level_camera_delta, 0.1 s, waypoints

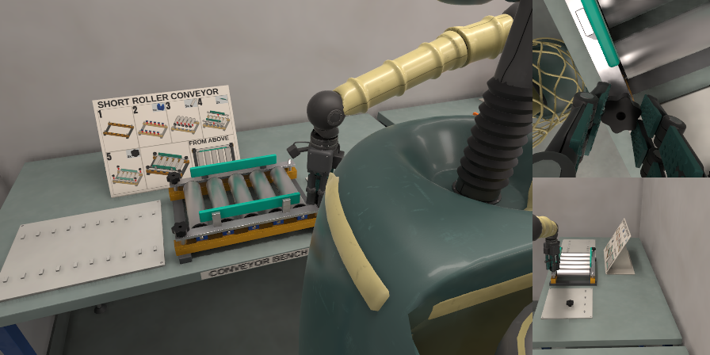R 128 550 730, 0 100 0, 38 0 92, 36. Base. Camera 659, -1 56 83, 100 2 0

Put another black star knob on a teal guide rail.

R500500500500500500490 B500500500
